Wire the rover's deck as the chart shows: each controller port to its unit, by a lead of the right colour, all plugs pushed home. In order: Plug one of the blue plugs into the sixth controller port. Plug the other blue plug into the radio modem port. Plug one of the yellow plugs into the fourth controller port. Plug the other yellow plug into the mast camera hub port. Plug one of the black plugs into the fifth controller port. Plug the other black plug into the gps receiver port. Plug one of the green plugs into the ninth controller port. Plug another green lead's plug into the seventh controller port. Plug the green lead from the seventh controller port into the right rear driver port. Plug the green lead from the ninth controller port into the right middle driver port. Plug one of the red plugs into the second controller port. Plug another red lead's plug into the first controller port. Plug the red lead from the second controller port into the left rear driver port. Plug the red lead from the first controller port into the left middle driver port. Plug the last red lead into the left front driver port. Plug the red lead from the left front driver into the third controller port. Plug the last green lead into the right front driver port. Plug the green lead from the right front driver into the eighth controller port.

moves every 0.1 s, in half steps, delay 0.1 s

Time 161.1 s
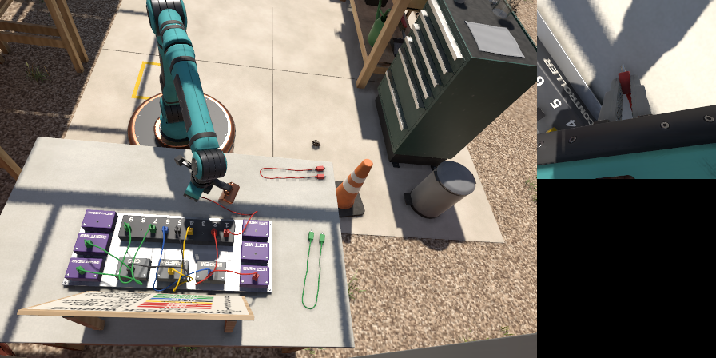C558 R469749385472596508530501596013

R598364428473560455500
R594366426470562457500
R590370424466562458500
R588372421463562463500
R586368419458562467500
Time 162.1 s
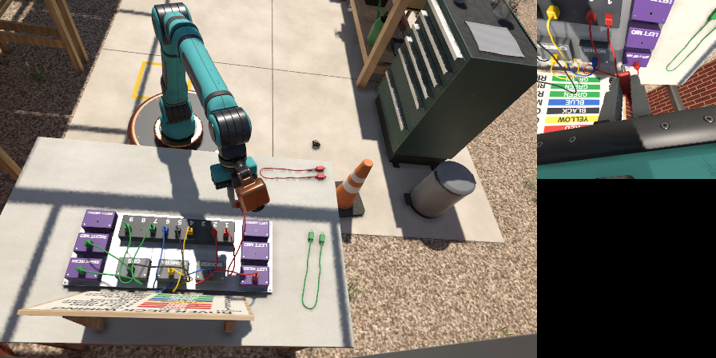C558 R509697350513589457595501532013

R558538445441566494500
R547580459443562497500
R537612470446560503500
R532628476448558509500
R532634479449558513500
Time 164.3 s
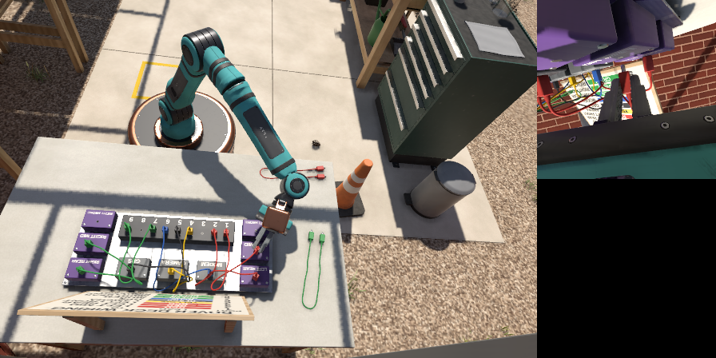C558 R526741334453538420586500450013

R498508504
R498510504
R500510503
R500510500
R500510500
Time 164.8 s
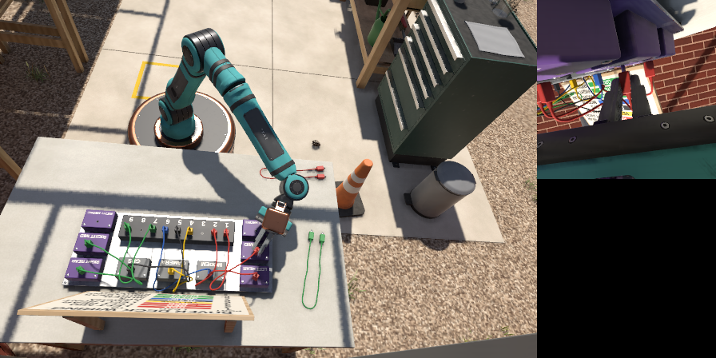C558 R526743334453538420586500450013

R500512503
R500516503
R498518501
R498518501
hold
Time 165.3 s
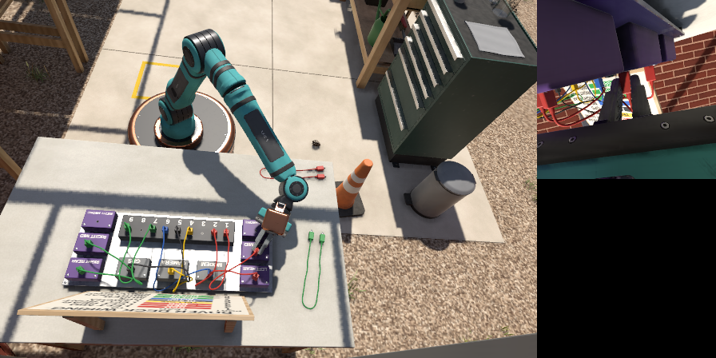C558 R526745334453537420586500449013

hold
R500508503
R500504503504500499515
R500502503504500499511
hold
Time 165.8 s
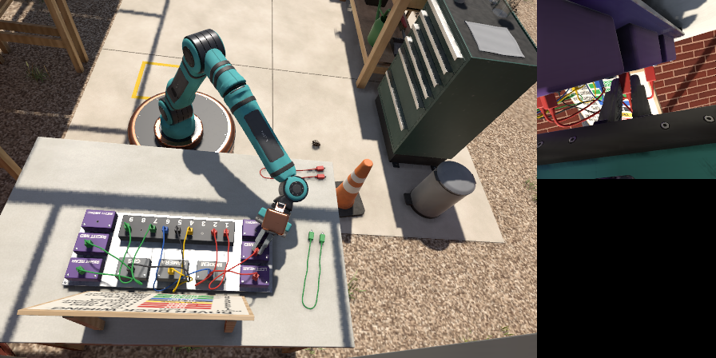C558 R526746335453537420586500449024

hold
R498490507
R504480517
R510462531502502499500
R517432540509506492500
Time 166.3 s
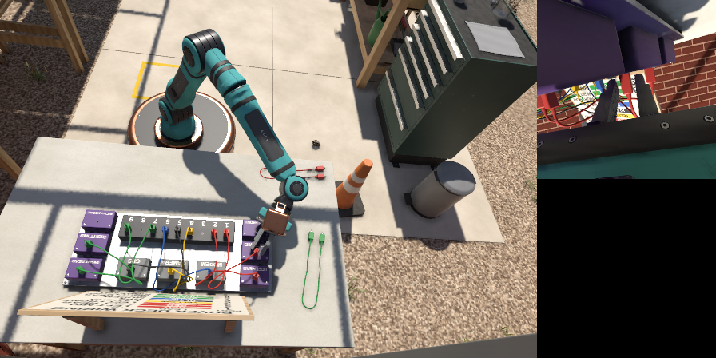C558 R526745336453538420586501450024

R523406544520512486504
R525382544534520475500
R529370551545528466500
R540386571551532458500
R554420595553534454500
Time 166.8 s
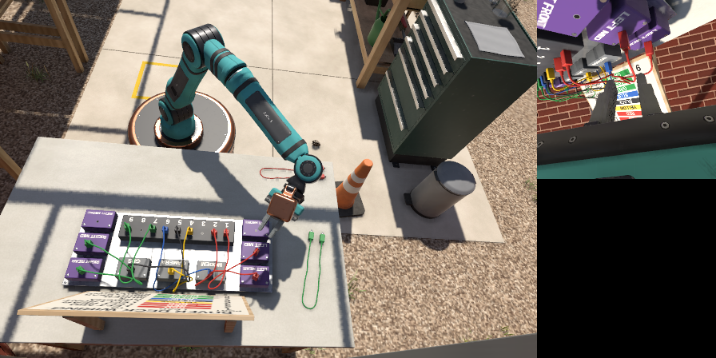C558 R531725345451559436579500439028

R574472620553534451500
R590512636549534450500
R597538648546534449500
R599548654544534446500
R599548659541534443500
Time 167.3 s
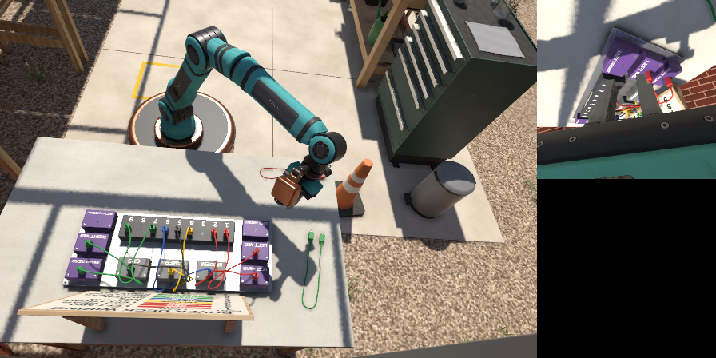C558 R545721366464588469565499424028

R602546660539536443500
R606542659536534440500
R609542653533534439504
R606542646531534436500
R604546640527536434500
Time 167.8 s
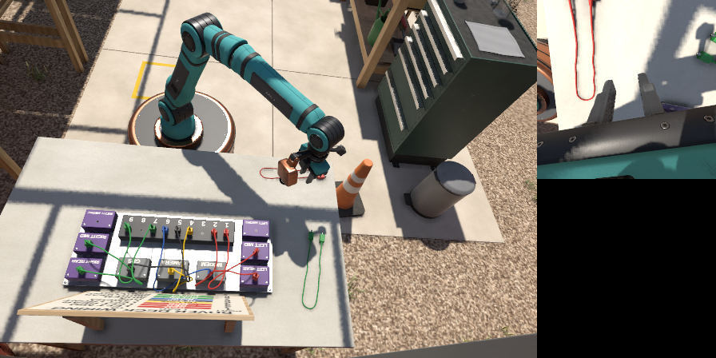C558 R566730398499600499545500411032

R599556631523536433500
R588566617519534435500
R565572589515528446500
R540570558510520461503
R517550530505512478500
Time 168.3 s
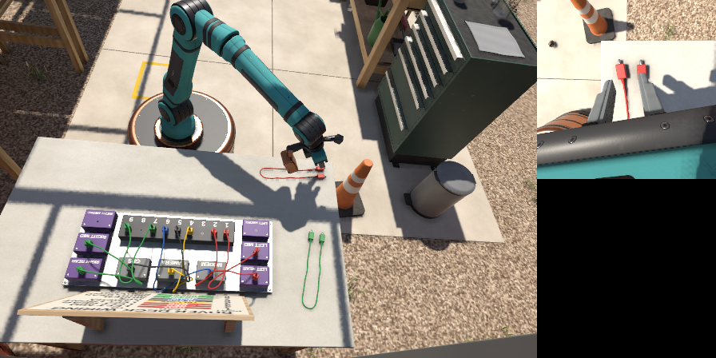C558 R587744425546588510521500402033

R506528513502506490495
hold
R497500503
hold
hold
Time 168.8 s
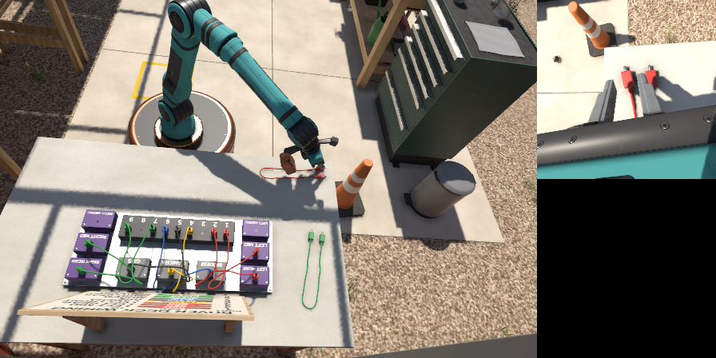C558 R588749428552585510518501402030

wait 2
R505518503499496498503
R511540507499492498500
R511556507499492498496
R507556505498494501500
R501538504
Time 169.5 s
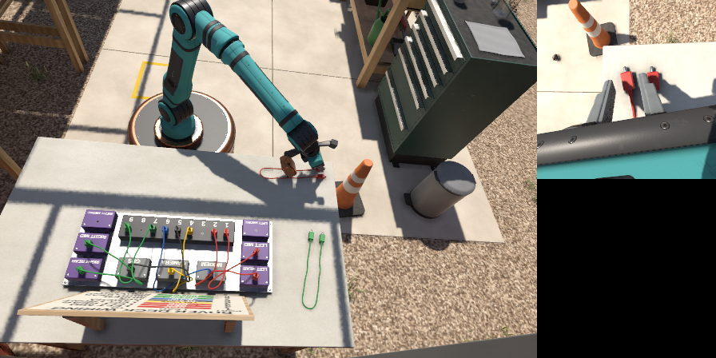C558 R589753428552585511520500402033

R498518504500498500500
hold
R497496503500500500471
hold
R500496503
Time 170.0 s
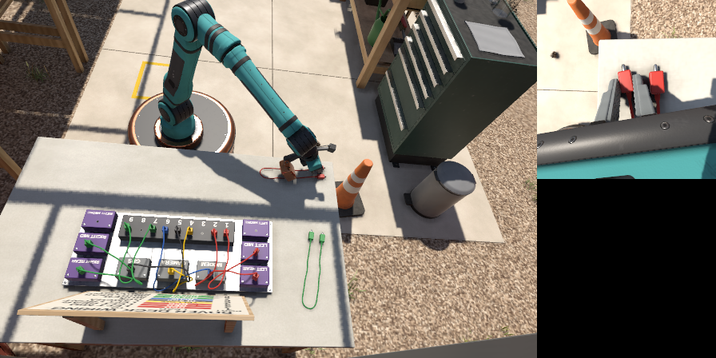C558 R589759428552585512522500402019

hold
hold
hold
R487478493498494504500
R472460482496484514500
R442442454490468529500
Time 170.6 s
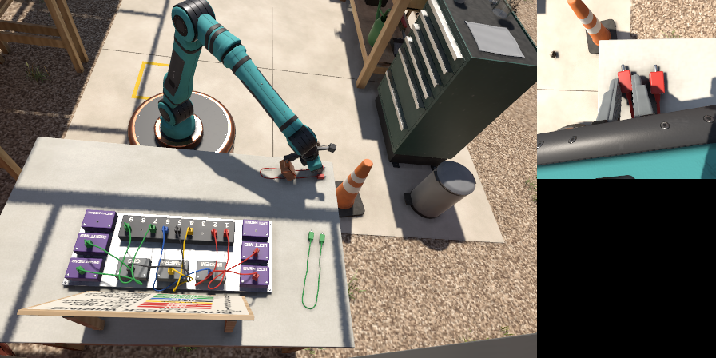C558 R589759428551585512523500403016

R416436432484452544500
R395436413476442553500
R386438407470436558500
R382434400463436556500
R382430393459436554500
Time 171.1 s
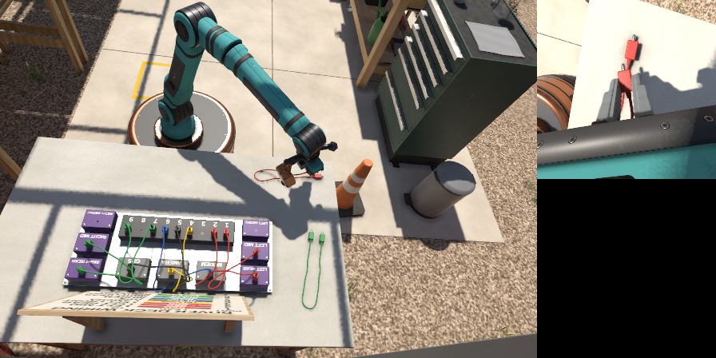C558 R576748417526596513548499412016

R383428389455436549500
R388430388450436546500
R389434386445436540500
R392436384441434535500
R398438382439434529500
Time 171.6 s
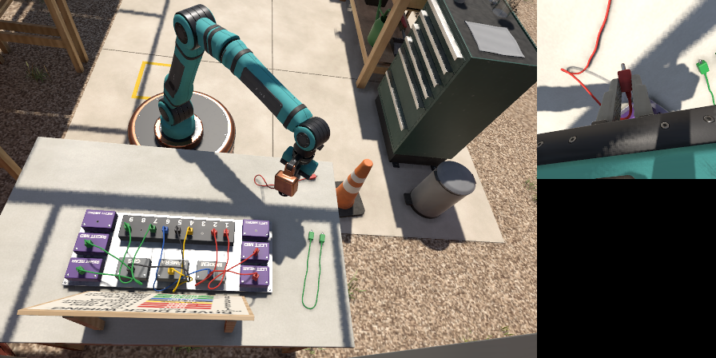C558 R551734392489598482585500447016

R404442379436434523500
R410456377433436516500
R419474378432434509500
R436510392433434503500
R453544414435436499500
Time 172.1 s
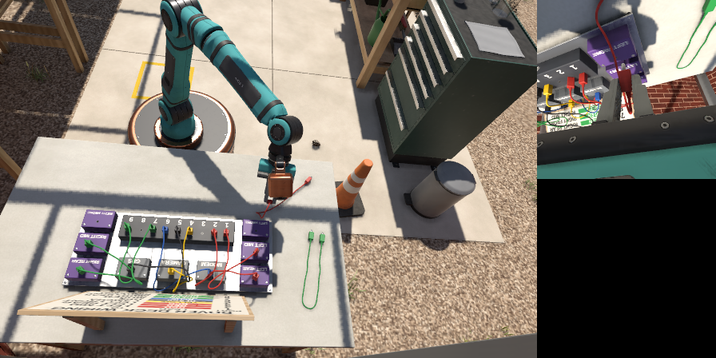C558 R532724367494578438600500491016

R474570446448448496500
R487576472462464495500
R495562491481478495500
R496544498
R497522503
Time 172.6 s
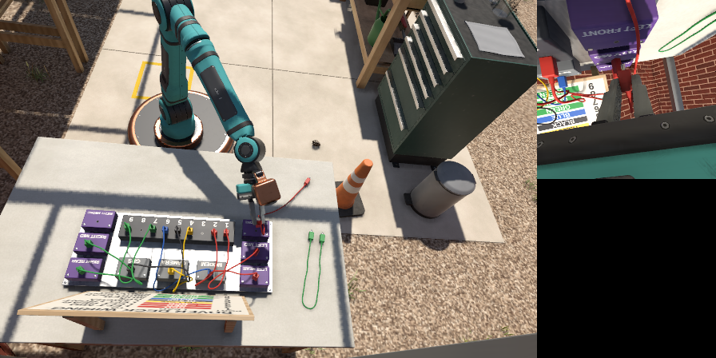C558 R527736355520553417597501524016

R497508503
hold
hold
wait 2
R496500501
R494506499
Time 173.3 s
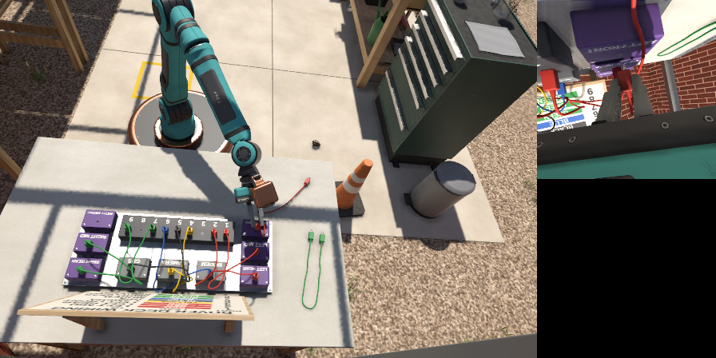C558 R526739355522552418597500526016

R494510499
R496510501
R496510501
R497510503
R498510501
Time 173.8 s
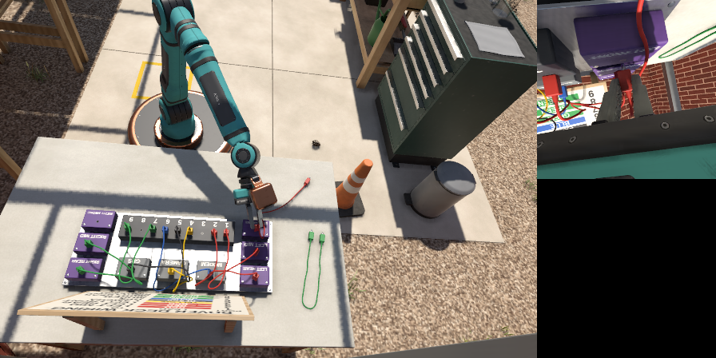C558 R526742354522552418597500526016

R498510501
R497510503
R494512502
R494516502
R494518502
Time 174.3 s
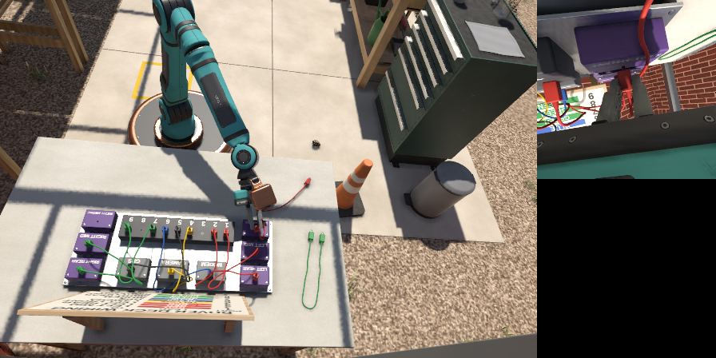C558 R526743354523551417596500526016

R496522501
R496520501
R496518501
hold
hold
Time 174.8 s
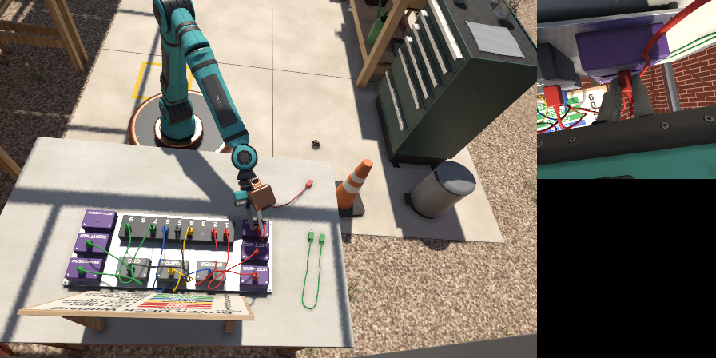C558 R526745354523550417596500527016

hold
R493510498
R490504498504502502515
R490502498504502502508
hold
